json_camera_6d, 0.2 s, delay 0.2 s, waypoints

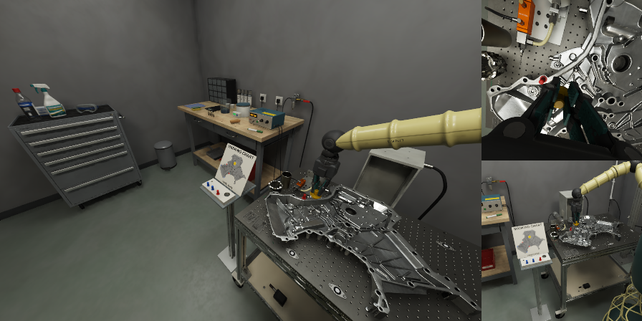R 346 126 714, -1 85 52, 69 38 -61, 16. Base. Camera 616, 0 -85 -52
{"arm": {"position": [0.346, 0.126, 0.714], "rotation": [0.721, -0.356, 0.594, 0.693, 0.380, -0.613], "gripper": 0.016}, "base": [0.000, 0.000, 0.000]}

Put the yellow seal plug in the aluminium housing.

{"arm": {"position": [0.447, 0.135, 0.699], "rotation": [0.723, -0.359, 0.591, 0.691, 0.376, -0.617], "gripper": 0.000}, "base": [0.001, 0.000, -0.001]}
